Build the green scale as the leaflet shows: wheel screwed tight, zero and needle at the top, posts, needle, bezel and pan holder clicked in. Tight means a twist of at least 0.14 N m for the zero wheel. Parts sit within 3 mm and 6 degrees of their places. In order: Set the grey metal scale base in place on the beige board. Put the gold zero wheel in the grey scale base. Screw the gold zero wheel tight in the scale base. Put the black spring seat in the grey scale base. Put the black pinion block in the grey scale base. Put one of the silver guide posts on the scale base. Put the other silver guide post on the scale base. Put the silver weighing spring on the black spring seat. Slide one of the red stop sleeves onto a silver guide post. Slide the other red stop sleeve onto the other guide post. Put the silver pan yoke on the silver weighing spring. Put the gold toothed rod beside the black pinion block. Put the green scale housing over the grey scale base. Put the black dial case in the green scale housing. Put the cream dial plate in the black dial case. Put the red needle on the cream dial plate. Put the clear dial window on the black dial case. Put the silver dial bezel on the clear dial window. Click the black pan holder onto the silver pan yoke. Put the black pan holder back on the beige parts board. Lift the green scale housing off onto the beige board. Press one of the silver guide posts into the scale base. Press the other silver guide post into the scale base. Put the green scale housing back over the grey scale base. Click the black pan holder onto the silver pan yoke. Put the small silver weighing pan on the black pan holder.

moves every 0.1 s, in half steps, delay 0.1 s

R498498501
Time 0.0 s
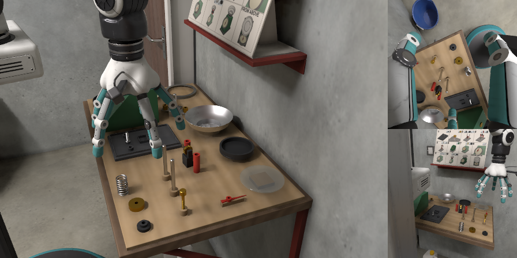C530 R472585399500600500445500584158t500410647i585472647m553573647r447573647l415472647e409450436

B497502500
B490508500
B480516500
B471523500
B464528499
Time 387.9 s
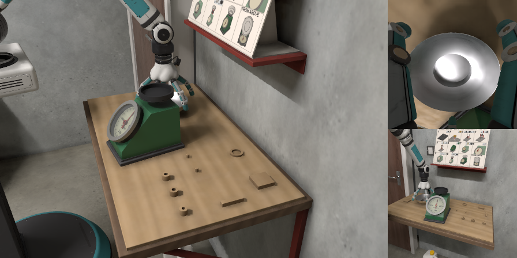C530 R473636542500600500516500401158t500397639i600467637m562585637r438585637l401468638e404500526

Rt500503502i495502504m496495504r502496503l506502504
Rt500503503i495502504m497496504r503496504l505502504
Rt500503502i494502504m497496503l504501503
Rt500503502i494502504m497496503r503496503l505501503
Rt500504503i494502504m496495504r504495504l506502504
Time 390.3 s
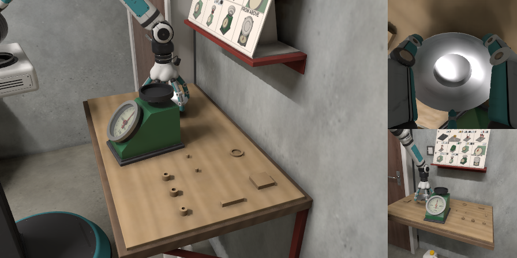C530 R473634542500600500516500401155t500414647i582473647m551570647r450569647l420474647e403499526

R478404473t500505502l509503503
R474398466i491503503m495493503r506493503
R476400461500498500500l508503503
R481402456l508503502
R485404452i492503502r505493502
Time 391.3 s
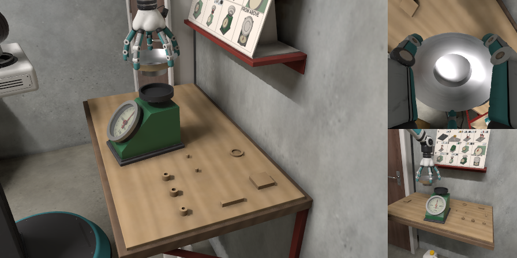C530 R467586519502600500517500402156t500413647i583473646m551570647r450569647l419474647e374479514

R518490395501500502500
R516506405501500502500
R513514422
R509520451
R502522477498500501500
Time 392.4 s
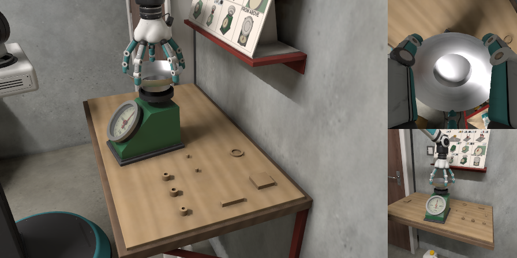C530 R472587490499600501518501402156t500414647i583473647m551570647r450569647l419474647e381482506

R496504502
R496506500
R496504500
R497504499
R497504499
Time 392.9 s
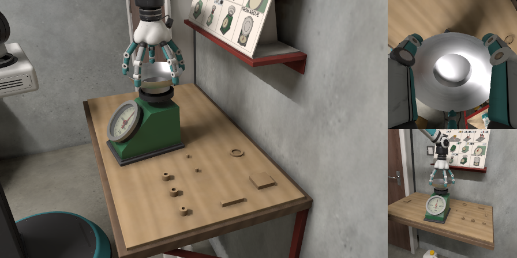C530 R471589491499600501518501402156t500414647i583473647m551570647r450569647l419474647e381482506

hold
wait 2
R498500501
hold
R498502501
R497504499
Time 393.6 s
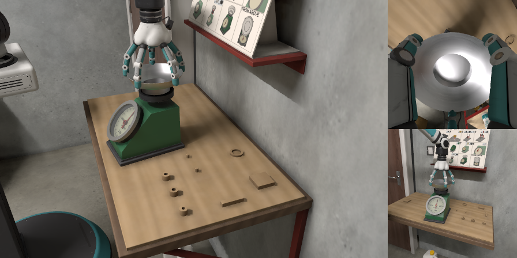C530 R471590491499600501518501402156t500414647i583473647m551570647r450569647l419474647e381483506

R497506499
R497504499i491502503m496493503r506494503
R497504499501500497500
R497504499
R497504499500500500500
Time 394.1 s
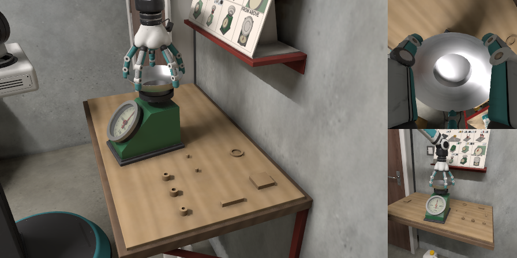C530 R471592491500600501518501402156t500414647i583472647m552570647r450569647l419474647e382483506

R498504501
R498504501
R497500499
hold
hold
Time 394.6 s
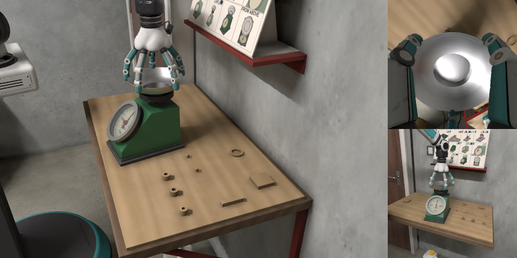C530 R471593491500600501518501402156t500413647i583472647m552570647r450569647l419474647e383483506

hold
Rt500502501i496502501m497497501r503497501l504501501
Rt500499500i500500501m500500501r500500501l500500501
Ri501500500m500501500r500501500l499500500
Rm500501500r500501500
Rt500499500i501500500m501500500r500501500l499500500
Rm501501500r499501500
Rt500495499i504498498m503504498r497504499l495498499
Rt500492496i507498496m504506496r495506496l491497496
Rt500490494i510497494m505509494r493508494l489496494
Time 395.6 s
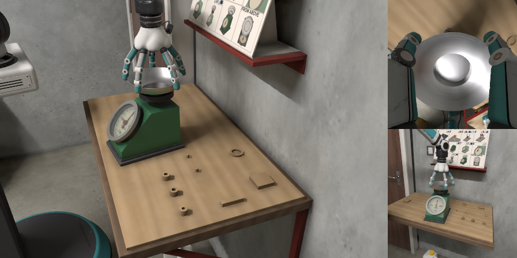C530 R471593491500600501518501402158t500410646i586471646m554573646r448572647l416473647e382483506

Rt500488492i511497492m506510492r493509492l488496492
Rt500488492i511497491m507510491r493510491l489496491
Rt500489492i511497492m507510492r493510492l489496492
Rt500494495m504506495
Rl495499497
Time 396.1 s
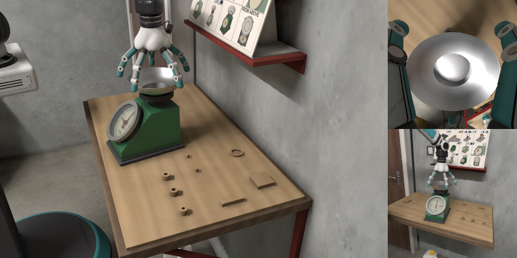C530 R471593491500600501518501402158t500393636i601467636m563586636r438585636l400467636e382483506

Ri501500499
hold
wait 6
R497492499
R497478499
R497458499
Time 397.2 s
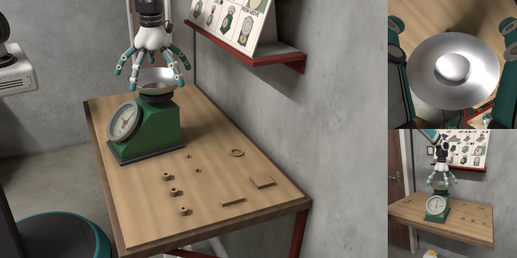C530 R471592491500600501518501402158t500390633i603467634m565589634r435589634l395466634e382483506

R495442498
R483434493
R464434486
R456442484
R459456485
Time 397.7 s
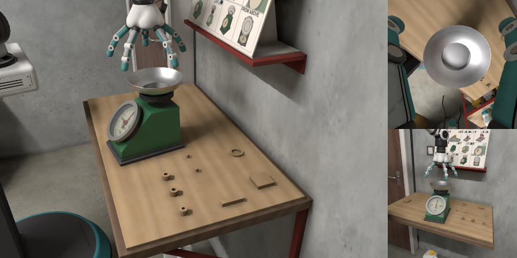C530 R467576489500600501518501402158t500390633i603467634m565589634r435589634l395466634e374479507

R472474489
R487490495
R497498499
hold
hold
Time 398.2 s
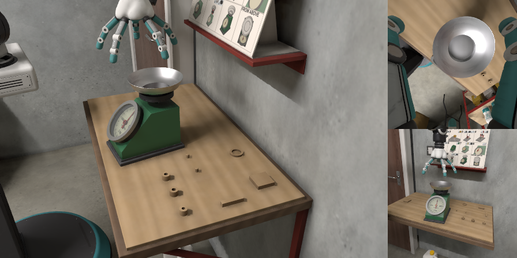C530 R462572487500600501518501402158t500390633i603467634m565589634r435589634l395466634e367477507

hold
R497498499
hold
hold
hold
